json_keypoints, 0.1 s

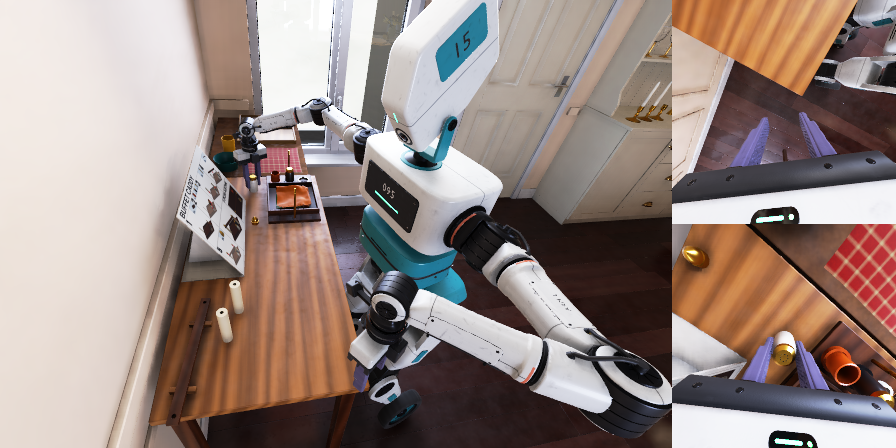R 300 -700 36, 0 0 -100, -98 -22 0, 39. L 340 280 178, 0 0 -100, -94 -33 0, 55. Base. Camera 601 499 837, -41 -65 -64, -88 47 9
{"right": {"points": [300.2, -700.7, 156.2, 328.7, -694.0, 36.2, 271.4, -706.8, 36.2]}, "left": {"points": [340.2, 280.2, 297.6, 304.7, 267.9, 177.6, 375.6, 292.7, 177.6]}, "base": [0.0, 0.0, 0.000]}

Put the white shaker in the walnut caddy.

{"right": {"points": [300.3, -700.6, 161.7, 323.8, -695.1, 41.7, 276.2, -705.7, 41.7]}, "left": {"points": [340.1, 280.5, 297.5, 304.6, 268.2, 177.5, 375.5, 293.0, 177.5]}}
